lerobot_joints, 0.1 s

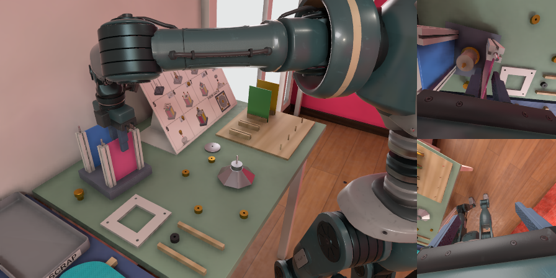R joints 92 53 -62 120 -73 115 -109, 357 -215 383, 0 0 -100, 0 -100 0, 110. L joints 66 101 -92 89 -84 65 -62, 273 622 128, 1 0 -100, -74 -67 0, 22. Torso joints 457. Base. Camera -458 493 614, 82 -12 -55, -15 -99 0
{"right_j1.pos": 92.0, "right_j2.pos": 52.6, "right_j3.pos": -62.1, "right_j4.pos": 119.8, "right_j5.pos": -73.2, "right_j6.pos": 114.6, "right_j7.pos": -108.8, "right_grip.pos": 100, "left_j1.pos": 66.5, "left_j2.pos": 101.4, "left_j3.pos": -91.9, "left_j4.pos": 88.5, "left_j5.pos": -84.0, "left_j6.pos": 64.8, "left_j7.pos": -62.0, "left_grip.pos": 20, "t1.pos": 457.3, "forward.pos": 0.0, "left.pos": 0.0, "turn_left.pos": 0.0}

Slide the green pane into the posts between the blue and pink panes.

{"right_j1.pos": 92.0, "right_j2.pos": 52.6, "right_j3.pos": -62.1, "right_j4.pos": 119.8, "right_j5.pos": -73.1, "right_j6.pos": 114.6, "right_j7.pos": -108.7, "right_grip.pos": 100, "left_j1.pos": 66.9, "left_j2.pos": 102.2, "left_j3.pos": -90.6, "left_j4.pos": 89.2, "left_j5.pos": -84.1, "left_j6.pos": 66.6, "left_j7.pos": -62.0, "left_grip.pos": 20, "t1.pos": 457.2, "forward.pos": 0.0, "left.pos": 0.1, "turn_left.pos": 0.0}
